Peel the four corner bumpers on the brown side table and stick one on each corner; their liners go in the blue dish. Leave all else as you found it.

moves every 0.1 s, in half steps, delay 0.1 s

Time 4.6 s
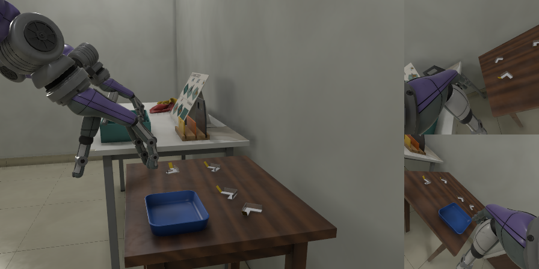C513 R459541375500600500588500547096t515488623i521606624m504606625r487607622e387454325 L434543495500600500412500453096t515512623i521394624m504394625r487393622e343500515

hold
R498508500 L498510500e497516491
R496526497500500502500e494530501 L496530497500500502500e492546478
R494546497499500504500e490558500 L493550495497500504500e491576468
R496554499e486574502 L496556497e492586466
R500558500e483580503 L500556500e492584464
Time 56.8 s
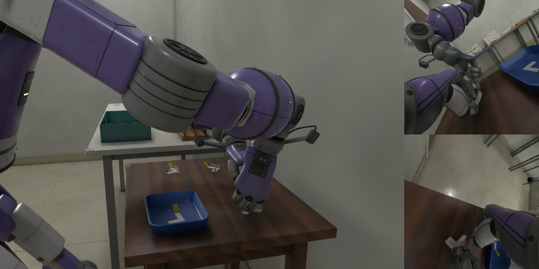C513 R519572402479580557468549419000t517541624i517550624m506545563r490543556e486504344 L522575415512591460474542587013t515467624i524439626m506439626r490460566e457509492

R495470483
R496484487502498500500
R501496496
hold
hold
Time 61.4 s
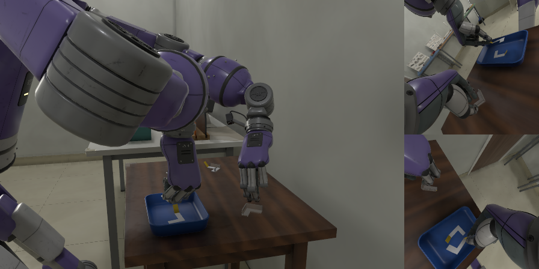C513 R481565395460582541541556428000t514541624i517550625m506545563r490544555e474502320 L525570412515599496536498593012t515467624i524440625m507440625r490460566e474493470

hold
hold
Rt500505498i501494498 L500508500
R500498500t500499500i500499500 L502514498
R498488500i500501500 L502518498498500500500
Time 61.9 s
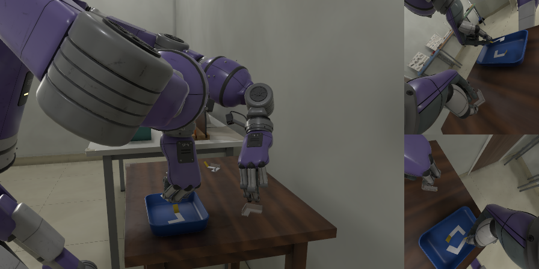C513 R481564395460582541541556428000t514540625i517551625m506545563r490544555e474502321 L525571412515599496536498593012t515467624i524440625m507440625r490460566e474493470

R500474500t500499500i500501500e509486497 L502518498
R500468498t500498500i500502500e511482498 L502518498498502502500
R500470500t500497500i500503500 L504516499
R500482500t501492500i499509500m500499504r500498504 L504510499
R500494500t501494499r500499505
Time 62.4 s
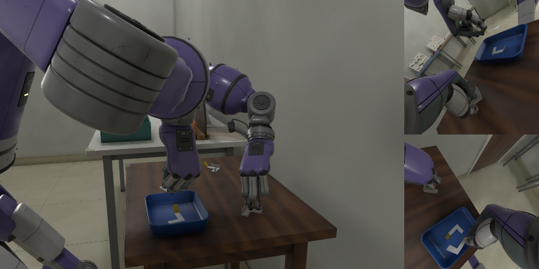C513 R481558395460582541541556428000t514537625i517553625m506545563r490544555e476499320 L526576411514599494537500593012t515467624i524440625m507440625r490460566e473497464

Rm500499508r500499505 Li500499500
Rm500500505r500499505
Ri499501500m500501504r500499505
R500500500t500499501i499503501m500501502
Rt500490502i500514502m499501512 Li500498500
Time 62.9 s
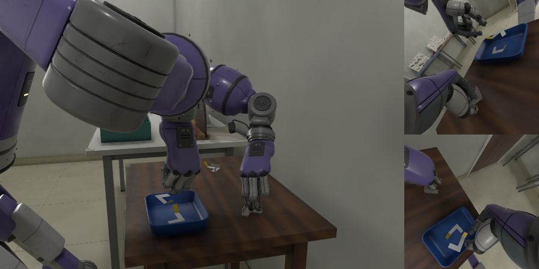C513 R481557395460582541541556428006t515531624i516562625m506544571r490541563e476499320 L526576411514599494537500593012t515467624i524440625m507440625r490460566e473497464

Rt500475502i502527502m498512536
Rt501465500i505533500m499540550r500499501 Li500498501
Rt501467497i507529497m500554540
Ri507518496m502548517
Ri504508498m502527502
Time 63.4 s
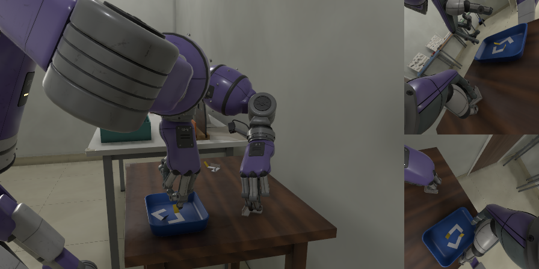C513 R480557395460582541541556428076t515497626i520598627m505579623r490541566e476499320 L526576411514599494537500593012t515467624i523440625m507440625r490460566e473497464

L500504500
hold
Lt500498500i500502500m500503500
Rm500501500 Lt500497500i500504500m500505500
Li500504500
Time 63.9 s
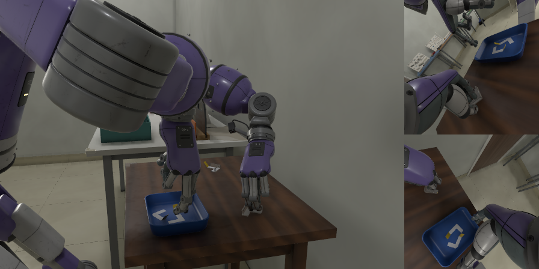C513 R480557395460582541541556428096t515488623i524606624m507606625r490540566e476499320 L526576411514599494537500593011t515466624i523441625m507440625r490460566e473497464

Lt500497500i500505500m500505500
Lt500497501i500506500m500505500
Li500506499m500505500
Lt500496500i500506499m499500500
Lt501496498i499503498m499502498
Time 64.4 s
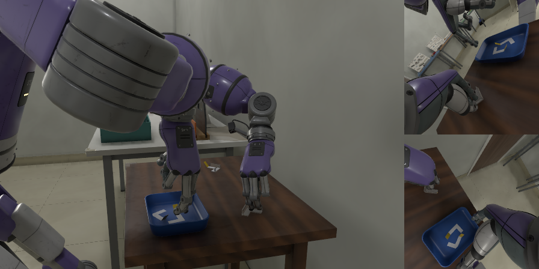C513 R480557395460582541541556428096t516488623i524606624m507606625r490540566e476499320 L526575411514599494537500593002t515463625i524446626m507447626r490460566e473497464

Lt501490496i499504498m499505497r500500497
Lt502486494i498506497m500508496
Lr500500497
Lr500500497
Lr500500497
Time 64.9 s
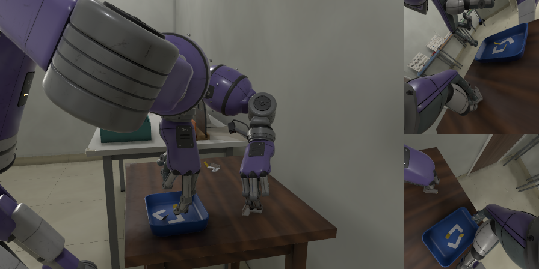C513 R480557395460582541541556428096t516488623i524606624m507606625r490540566e476499320 L526576411514599494537500593000t515461624i524447625m507448625r490460563e473497464

L500502502r500500497
hold
Lr500499497
hold
hold
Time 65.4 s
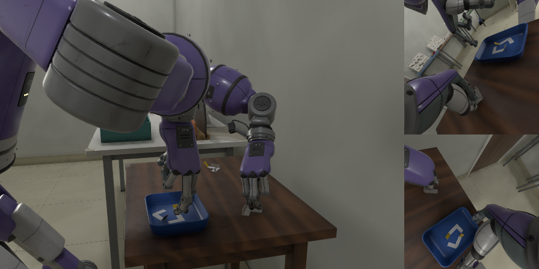C513 R480557395460582541541556428096t516488623i524606624m507606625r490540566e476499320 L526576411514599494537500593000t515461624i524447625m507448625r490459559e473497464

Lt501487495r500499498
hold
R500492500t499510501i500491501m500494500 L500490502
R502478500502502500500t499516501i500486501m500489500 L500468502
R504468501508502501500t500515501i500486501m500488500 L498450502494500497500
R508470501516504503500t500512500i500488500m500488500 L491440505485500491500t501490497i499504499m499506498r500499500
